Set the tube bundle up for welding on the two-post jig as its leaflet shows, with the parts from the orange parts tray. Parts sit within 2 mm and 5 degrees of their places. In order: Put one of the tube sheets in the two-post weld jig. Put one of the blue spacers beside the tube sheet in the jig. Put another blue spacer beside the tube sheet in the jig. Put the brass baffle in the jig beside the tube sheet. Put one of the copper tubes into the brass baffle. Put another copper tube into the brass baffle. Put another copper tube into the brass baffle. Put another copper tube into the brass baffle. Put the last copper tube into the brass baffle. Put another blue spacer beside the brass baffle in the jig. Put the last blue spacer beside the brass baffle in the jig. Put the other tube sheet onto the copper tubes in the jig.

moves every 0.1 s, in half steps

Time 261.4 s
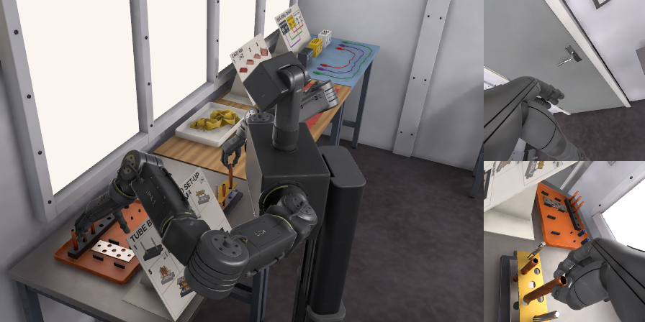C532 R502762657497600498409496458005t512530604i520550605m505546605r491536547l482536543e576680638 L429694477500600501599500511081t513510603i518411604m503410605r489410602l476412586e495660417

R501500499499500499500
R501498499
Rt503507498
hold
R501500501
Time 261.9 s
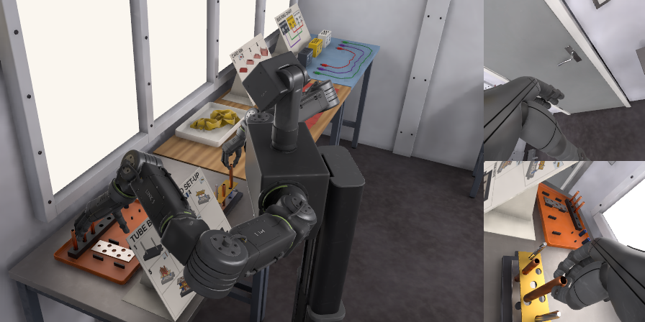C532 R502762657497600497409497458006t513530604i520550605m505546605r491536547l482536543e576680638 L429694477500600500599500511081t513510603i518411604m503410605r489410602l476412586e495660417

R500502503
R497504506
R497504506
R498504504
R500502503
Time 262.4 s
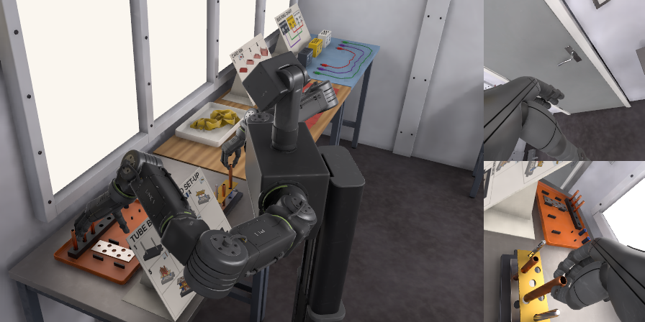C532 R502763658497600497409496458006t513530604i520550605m505546605r491536547l482536543e575680639 L429694477500600500599500511081t513510603i518411604m503410605r489410602l476412586e495660417

hold
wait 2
R501500499
R500502500
R500506500
R501508499
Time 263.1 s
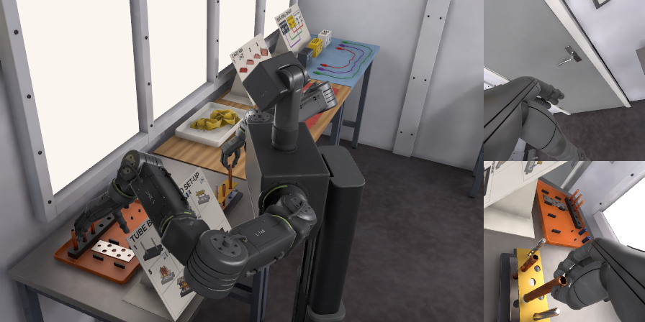C532 R501764659497600497409497458006t513530604i520550605m505546605r491536547l482536543e575681639 L429694477500600500599500511081t513510603i518411604m503410605r489410602l476412586e495660417

R501510499
R503510497
R501510499501500501500
R503510497
R503514497503500503500
